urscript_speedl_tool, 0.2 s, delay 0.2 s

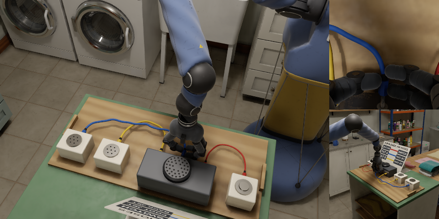R 76 962 601, 0 100 0, 95 0 -30, 6, tips 0 -15 158, 15 10 160, -15 15 160. Base. Camera 1858, 0 77 64, 100 -1 0

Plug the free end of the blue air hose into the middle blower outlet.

speedl(in_tool([-0.020, -0.001, -0.001, -0.01, -0.05, -0.01]), a=5)
rq_move(255)
set_thumb([0.000, 0.000, 0.000])
set_index([0.000, 0.000, 0.000])
set_middle([0.000, 0.000, 0.000])
set_base([0.000, 0.000, 0.00])
